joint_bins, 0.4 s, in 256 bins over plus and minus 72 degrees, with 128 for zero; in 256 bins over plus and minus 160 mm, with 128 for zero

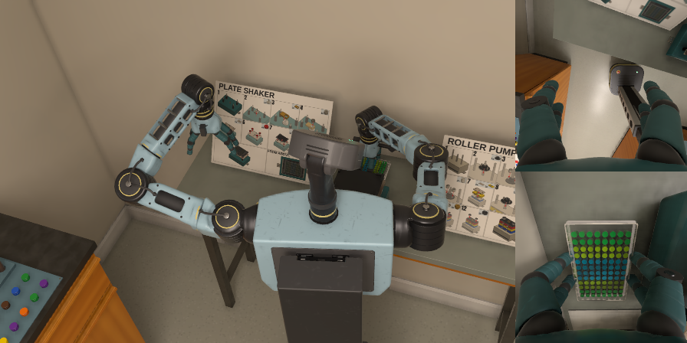R joints 75 13 -90 51 -99 78 55, 583 -105 33, 0 0 -100, -96 26 0, 76, tips 19 -46 131, 19 46 131, -19 46 131, -19 -46 131. L joints 112 78 -82 113 -73 115 -51, 379 347 345, 0 0 -100, 0 -100 0, 112, tips 19 66 131, 19 -66 131, -19 -66 131, -19 66 131. Torso joints 781. Base. Camera -830 -96 1638, 64 17 -75, 12 -99 -12

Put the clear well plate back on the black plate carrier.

128 128 128 129 128 128 128 139 128 128 128 128 128 128 128 128 128 128 128 128 128 128 128 128 128 128 128 255 128 128 128 128 128 128 128 128 128 128 128 128 128 128 128 128
